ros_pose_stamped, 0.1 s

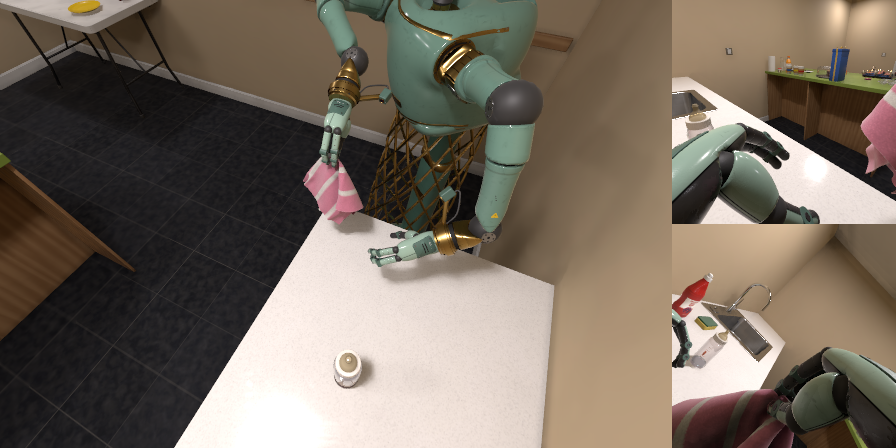R 390 232 272, 25 34 -91, 60 68 42, 0, tips 13 37 102, 18 47 105, 3 47 104. L 328 385 142, 34 -65 -68, -91 -40 -7, 56, tips 13 -5 105, 18 -73 105, 4 -73 105. Camera 539 676 714, -19 -54 -82, -94 33 0
right_pose: {position: {x: 0.3896, y: 0.2325, z: 0.2718}, orientation: {x: 0.341, y: 0.915, z: 0.209, w: 0.060}}
right_gripper: {position: 0.0000}
right_thumb: {thumb_x: 0.0133, thumb_y: 0.0368, thumb_z: 0.1025}
right_index: {index_x: 0.0176, index_y: 0.0474, index_z: 0.1052}
right_middle: {middle_x: 0.0033, middle_y: 0.0472, middle_z: 0.1036}
left_pose: {position: {x: 0.3279, y: 0.3846, z: 0.1419}, orientation: {x: 0.762, y: -0.512, z: 0.348, w: 0.190}}
left_gripper: {position: 0.0560}
left_thumb: {thumb_x: 0.0126, thumb_y: -0.0048, thumb_z: 0.1046}
left_index: {index_x: 0.0178, index_y: -0.0734, index_z: 0.1052}
left_middle: {middle_x: 0.0035, middle_y: -0.0733, middle_z: 0.1053}

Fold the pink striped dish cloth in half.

right_pose: {position: {x: 0.3890, y: 0.2324, z: 0.2981}, orientation: {x: 0.353, y: 0.910, z: 0.208, w: 0.063}}
right_thumb: {thumb_x: 0.0150, thumb_y: 0.0507, thumb_z: 0.0960}
right_index: {index_x: 0.0168, index_y: 0.0347, index_z: 0.0999}
right_middle: {middle_x: 0.0036, middle_y: 0.0444, middle_z: 0.1020}
left_pose: {position: {x: 0.3312, y: 0.3779, z: 0.1509}, orientation: {x: 0.741, y: -0.495, z: 0.418, w: 0.175}}
left_gripper: {position: 0.0503}
left_thumb: {thumb_x: 0.0126, thumb_y: -0.0080, thumb_z: 0.1046}
left_index: {index_x: 0.0179, index_y: -0.0713, index_z: 0.1053}
left_middle: {middle_x: 0.0035, middle_y: -0.0721, middle_z: 0.1054}
